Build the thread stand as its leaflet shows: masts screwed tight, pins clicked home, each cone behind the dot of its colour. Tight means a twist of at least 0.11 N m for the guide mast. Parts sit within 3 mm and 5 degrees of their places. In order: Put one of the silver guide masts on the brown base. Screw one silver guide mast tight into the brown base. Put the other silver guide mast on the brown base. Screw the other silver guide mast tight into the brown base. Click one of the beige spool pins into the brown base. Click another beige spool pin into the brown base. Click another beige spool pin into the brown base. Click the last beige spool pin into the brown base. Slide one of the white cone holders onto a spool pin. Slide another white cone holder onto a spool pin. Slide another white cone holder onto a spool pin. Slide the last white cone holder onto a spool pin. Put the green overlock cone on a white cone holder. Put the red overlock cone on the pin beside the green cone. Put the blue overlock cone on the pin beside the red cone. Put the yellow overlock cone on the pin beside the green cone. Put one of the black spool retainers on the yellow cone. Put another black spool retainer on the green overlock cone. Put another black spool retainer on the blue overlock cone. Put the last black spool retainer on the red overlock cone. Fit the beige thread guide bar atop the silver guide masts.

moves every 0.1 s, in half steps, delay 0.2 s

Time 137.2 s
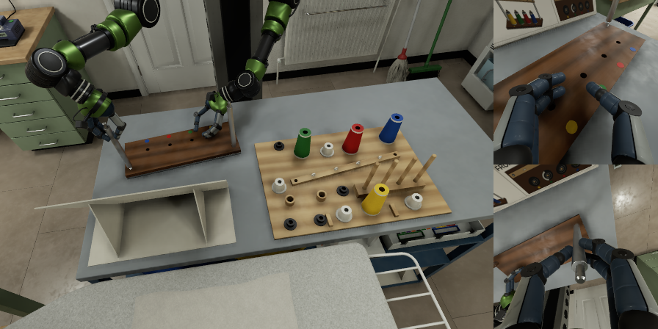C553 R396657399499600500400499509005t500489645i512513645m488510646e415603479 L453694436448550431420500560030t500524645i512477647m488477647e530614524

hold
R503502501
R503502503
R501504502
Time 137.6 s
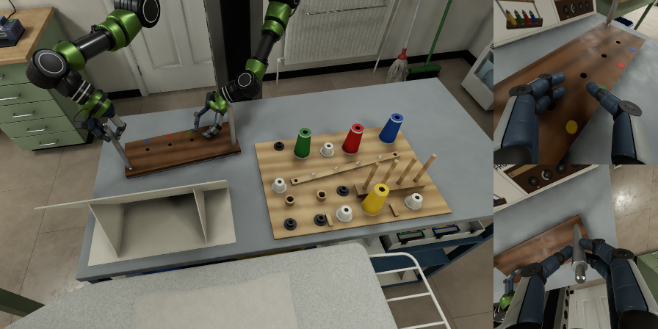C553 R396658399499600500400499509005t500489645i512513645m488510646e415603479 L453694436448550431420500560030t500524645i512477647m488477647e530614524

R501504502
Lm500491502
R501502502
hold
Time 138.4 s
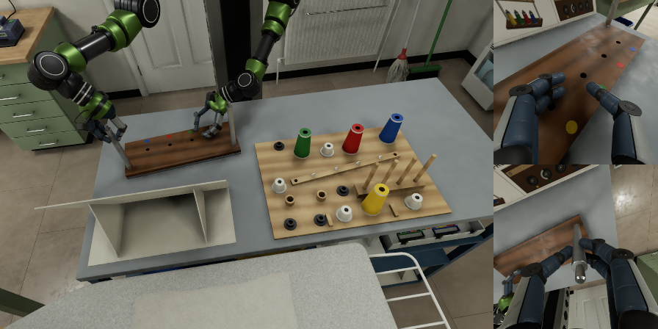C553 R396659399499600500400499509005t500489645i512513645m488510646e415604479 L453694436448550431420500560030t500524645i512477647m488477646e530614524

R503502501 Lm500492503
R503504501
hold
R503502501498506501500
R503502501500512500500
R503502501500520500500
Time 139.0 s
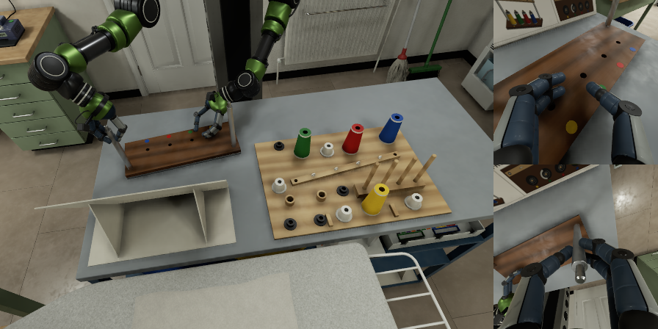C553 R396660399499600500400499510005t500489645i512513645m488511646e415604479 L453694436448550431420500560031t500524645i512477647m488477647e530614524

R503502501500526500500
R503500501500532500500
R502500499499538498500
R502500499499542498500
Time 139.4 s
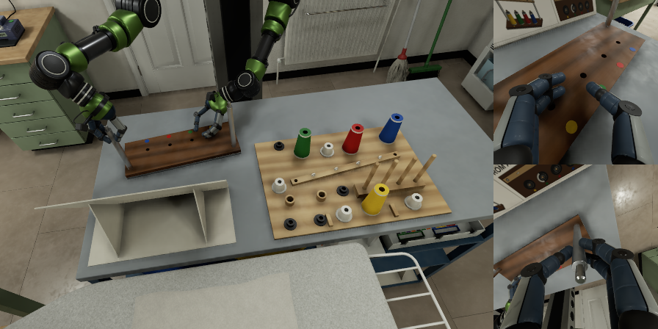C553 R396660399499600500402499520005t500489645i512513645m488511646e416605481 L453694436448550431420500560030t500524645i512477647m488477647e530614524

R502502499499544498500
R502502499498546501500
R502500499498546501500
R502502499498546501500
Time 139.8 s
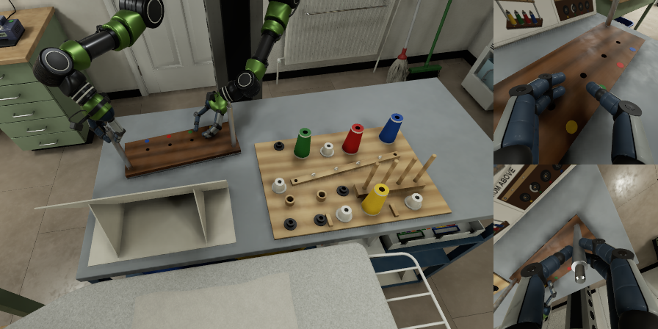C553 R396660399500600500411500546005t500489645i512513645m488510646e417607485 L453694436448550431420500560030t500524645i512477647m488477647e530614524

R502502499500546500500 Lm500492502
R502502499500546500500
R502502499500546500500
R500502500500546500500
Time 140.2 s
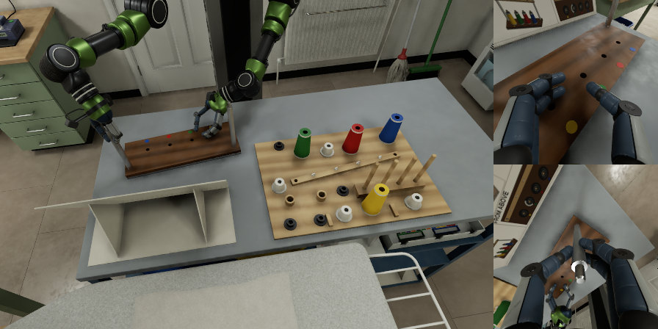C553 R396660398499600500426499567005t500489645i512513645m488510646e419609488 L453694436448550431420500560030t500524645i512477647m488477647e530614524

R500502500500546500500
R500502500498546501500
R500502500498546501500
R500502500498546501500
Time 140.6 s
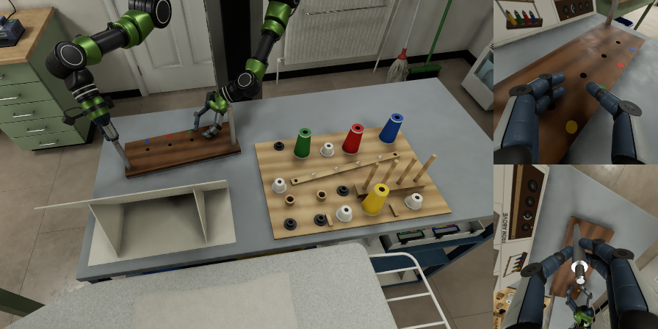C553 R396660398500600500444499583005t500489645i512513645m488510646e421611491 L453694436448550431420500560030t500524645i512477647m488477647e530614524

R500502500500546500500 Lm500491501
R500502500500546500500
R498502501500546500500
R500502500500544500500 Lm500492502
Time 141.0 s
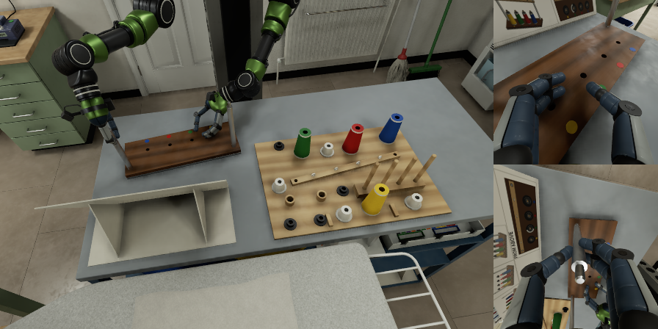C553 R395660398500600500467500594005t500489645i512513645m488510646e423612494 L453694436448550431420500560031t500524645i512477647m488477646e530614524

R500502500499542503500
R500502500499538503500
R500502500501534502500
R500502500500528500500
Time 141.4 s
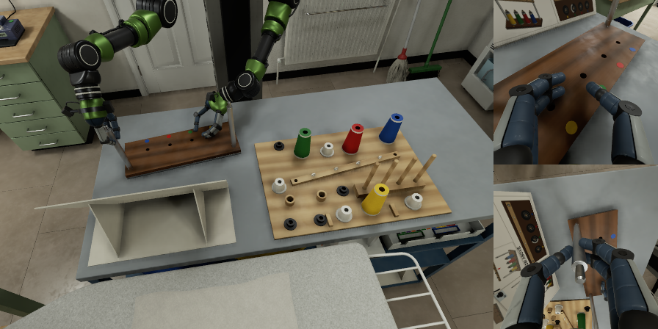C553 R395660398500600500494500600005t500489645i512513645m488510646e425613495 L453694436448550431420500560031t500524645i512477647m488476646e530614523

R500502500500522500500
R500502500498514501500 Lm500493503
hold
hold
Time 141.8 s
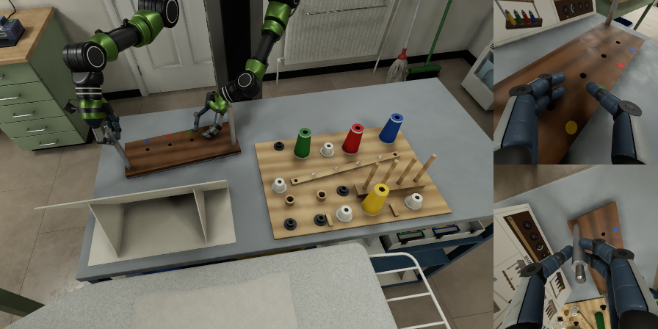C553 R395660398500600500508500600005t500490645i512513645m488510646e426613496 L453694436448550431420500560031t500524645i512477647m488476646e530614523

hold
Rt500516493i500485494m500486494
Rt500505498i500495498m500495498
Rt500499500i500501500m500501500
Rt500498500i500502500m500502500
Rt500497500i500503500m500503500
Rt500496500i500503500m500504500
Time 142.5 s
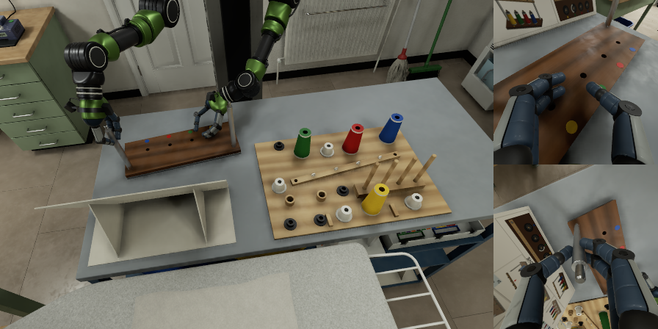C553 R395660398500600500509500600008t500488645i512515646m488512646e426613496 L453694436448550431420500560030t500524645i512477647m488477647e530614524

R501502502t500486500i500513500m500514500
Ri500515500m500515500
Ri500512501 Lm500492502
Ri500502501m500504501
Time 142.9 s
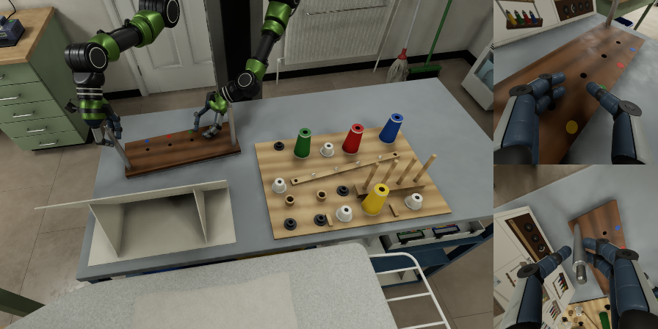C553 R395660398500600500509500600030t500477645i512525646m488523646e426613496 L453694436448550431420500560030t500524645i512477647m488477647e530614524

R501500502i500497501m500500501
R500506504500498500500
R500514504m500498500
R500516504m500499500
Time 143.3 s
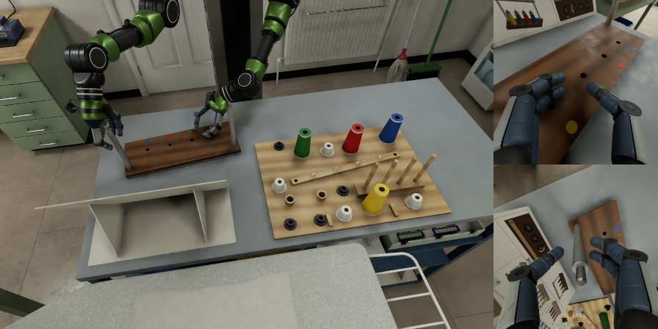C553 R395660398499600500509500600037t500473645i512528647m488527647e426613496 L453694436448550431420500560030t500524645i512477647m488477647e530614524

R501514502500492500500
R501508502500460500500
R503504501500422500500
R503500503500392500500
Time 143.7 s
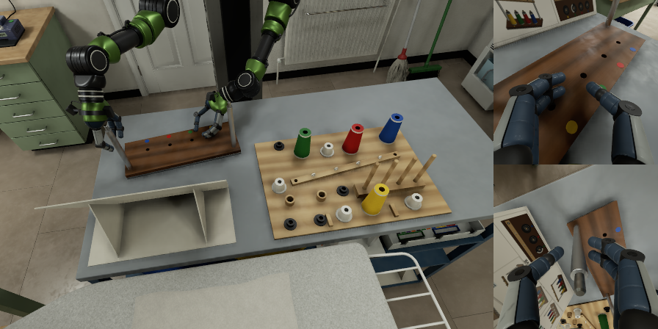C553 R395663398500600500506500600036t500473645i512527647m488526647e426613496 L453694436448550431420500560030t500524645i512477647m488477647e530614524

R503498503499380498500
R503496501499376498500
R503498501499376498500
R503498503499374498500
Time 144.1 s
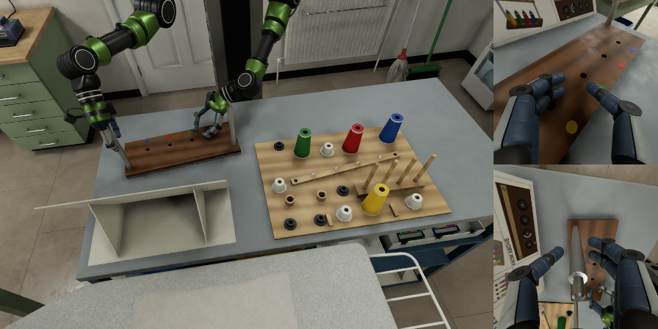C553 R395664399499600500450499587036t500473645i512527647m488526647e421611491 L453694436448550431420500560030t500524645i512477647m488477647e530614524

R503498503499376498500
R503498503500376500500
R503498503502382499500
R503498503502414499500
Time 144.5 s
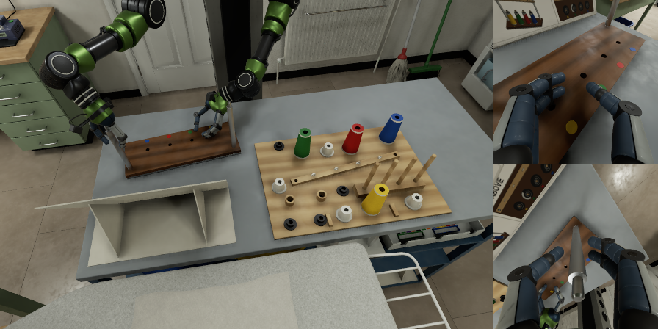C553 R395664399499600499403500524036t500473645i512527647m488526647e416605481 L453694436448550431420500560030t500524645i512477647m488477647e530614524

hold
hold
Rt500503501i500495500m500496500 Lm500492502
Rt500504501m500495500
